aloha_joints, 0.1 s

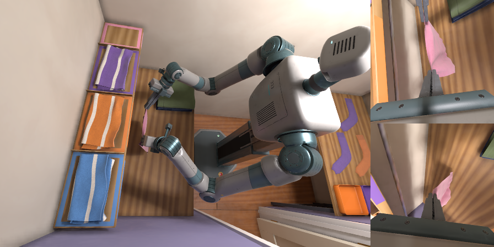R joints 19 6 -9 114 30 -92 104, 642 -99 273, 51 46 -73, -82 0 -57, 2. L joints 28 16 -27 114 28 -95 -56, 643 98 274, 47 -29 -83, -87 1 -50, 2. Torso joints 939. Base. Camera 584 338 1202, -16 -35 -92, -98 -1 17
[0.494, 0.275, -0.470, 1.982, 0.491, -1.663, -0.985, 0.02, 0.339, 0.112, -0.163, 1.992, 0.532, -1.601, 1.807, 0.02, 0.939, 0.000, 0.000, 0.000]

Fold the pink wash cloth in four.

[0.493, 0.276, -0.471, 1.984, 0.488, -1.662, -0.985, 0.00, 0.338, 0.112, -0.162, 1.994, 0.530, -1.601, 1.808, 0.04, 0.939, 0.000, 0.000, -0.001]
